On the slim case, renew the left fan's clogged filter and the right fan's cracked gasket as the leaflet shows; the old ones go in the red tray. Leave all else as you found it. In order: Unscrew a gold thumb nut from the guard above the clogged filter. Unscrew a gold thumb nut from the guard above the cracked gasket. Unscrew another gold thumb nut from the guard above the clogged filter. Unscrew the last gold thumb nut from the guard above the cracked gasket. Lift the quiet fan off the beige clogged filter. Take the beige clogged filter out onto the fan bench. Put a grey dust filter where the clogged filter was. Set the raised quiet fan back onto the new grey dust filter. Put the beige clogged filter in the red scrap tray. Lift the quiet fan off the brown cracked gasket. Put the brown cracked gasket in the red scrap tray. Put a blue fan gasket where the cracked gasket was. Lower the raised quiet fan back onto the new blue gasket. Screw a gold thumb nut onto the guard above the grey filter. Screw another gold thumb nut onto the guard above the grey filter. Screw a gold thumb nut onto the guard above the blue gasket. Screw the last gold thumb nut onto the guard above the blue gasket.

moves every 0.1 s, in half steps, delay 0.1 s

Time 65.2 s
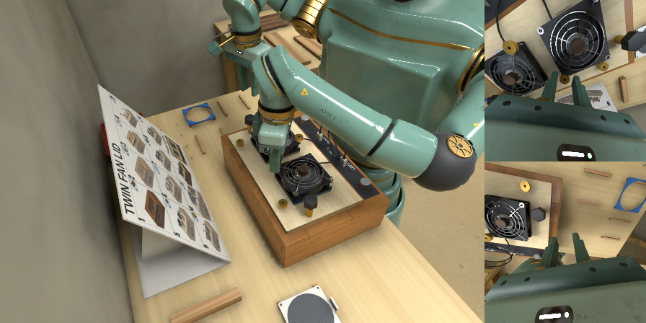C546 R499620427500600500428500570029e479557496 L512629371500600500454500411027e572597337

L501498502500586500500
L501500502500540500500
hold
hold
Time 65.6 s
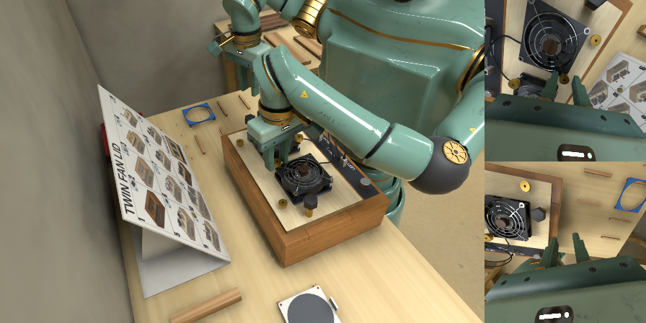C546 R499620427500600500429500570029e479557496 L512629371500600500417500444027e572600338

hold
L500500500500500500472
hold
hold
L500498497
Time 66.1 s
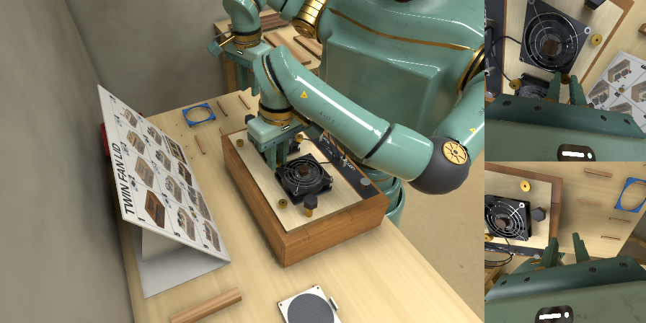C546 R499620427500600500429500570029e479557496 L512629371500600500417500444016e572600338

L500498497500474500500
L502498499500430500500
L502498499498398501500
L502498499500388500500
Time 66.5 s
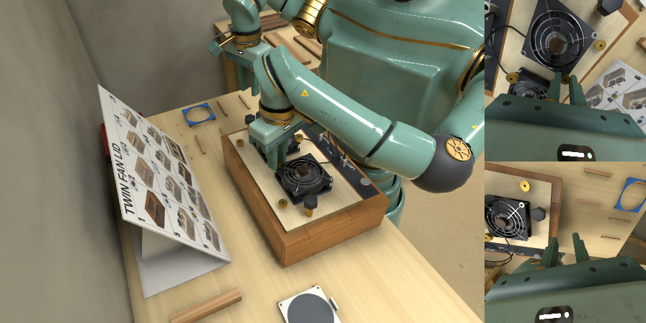C546 R499620427500600500429500570029e479557496 L512629371500600500441500420016e573595337

L502498499500388500500
L502498499500388500500
L502498499500388500500
L500498500500388500500
